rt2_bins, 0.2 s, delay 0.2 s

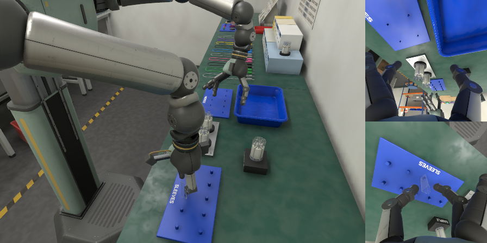R 554 -261 73, -6 9 -99, -54 84 11, 31, tips 0 -25 145, 23 102 129, 0 23 146, -23 102 130. L 630 164 106, -15 -34 -93, 92 -39 0, 105, tips 0 62 145, 23 -102 129, 0 -61 147, -23 -102 129. Base. Camera 664 -664 568, -21 79 -58, 97 24 -3

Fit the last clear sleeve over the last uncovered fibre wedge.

0 128 128 128 128 128 128 221 128 130 128 128 128 128 128 126 128 128 128 128 128 128 128 128 128 128 41 128 128 128 128 128 128 128 128 128 128 128 128 128 128 128
